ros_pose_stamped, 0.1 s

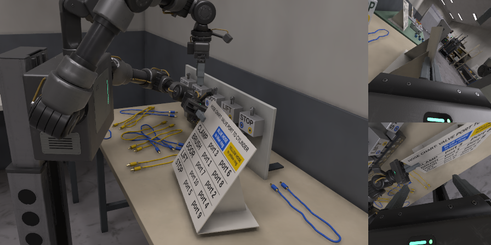R 456 32 398, 0 0 -100, 0 -100 0, 110. L 483 86 225, 22 -97 -1, -84 -20 50, 3. Base. Camera 404 -1105 687, 0 93 -37, 100 1 3
right_pose: {position: {x: 0.4560, y: 0.0316, z: 0.3985}, orientation: {x: 1.000, y: 0.000, z: 0.000, w: 0.000}}
right_gripper: {position: 0.1100}
left_pose: {position: {x: 0.4833, y: 0.0861, z: 0.2253}, orientation: {x: 0.653, y: -0.284, z: 0.416, w: 0.565}}
left_gripper: {position: 0.0028}
base: {forward: 0.0000, left: 0.0000, turn_left: 0.000}

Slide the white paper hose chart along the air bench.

left_pose: {position: {x: 0.4808, y: 0.0550, z: 0.2448}, orientation: {x: 0.648, y: -0.272, z: 0.427, w: 0.569}}
left_gripper: {position: 0.0000}
